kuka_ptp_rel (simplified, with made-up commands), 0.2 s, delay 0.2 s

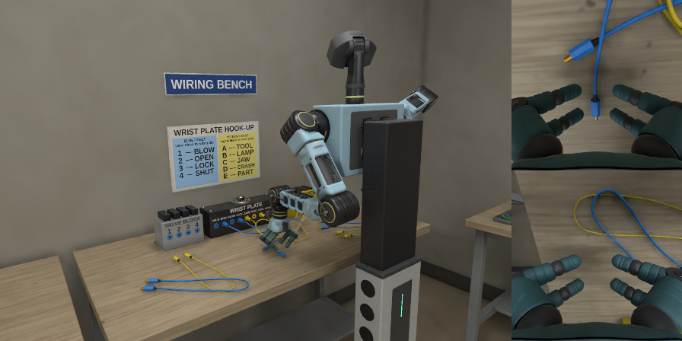R joints -5 112 -43 132 78 -44 -52, 241 -390 113, -8 0 -100, 0 100 1, 34, tips 19 -25 110, 19 25 109, -19 26 110, -19 -25 109. L joints -41 -2 -6 132 -6 -86 90, 233 200 21, 9 0 -100, -6 -100 0, 35, tips 19 25 110, 19 -25 110, -19 -25 109, -19 25 110. Torso joints 860. Base. Camera -766 962 574, 82 -55 -19, -56 -83 -3

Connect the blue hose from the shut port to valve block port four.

R: PTP_REL {A1 -0.01, A2 -0.06, A3 0.08, A4 -0.03, A5 0.01, A6 -0.10, A7 0.00}
R: GRIP(34.2)
L: PTP_REL {A1 0.03, A2 -0.06, A3 -0.03, A4 -0.04, A5 -0.04, A6 -0.06, A7 0.03}
L: GRIP(34.7)
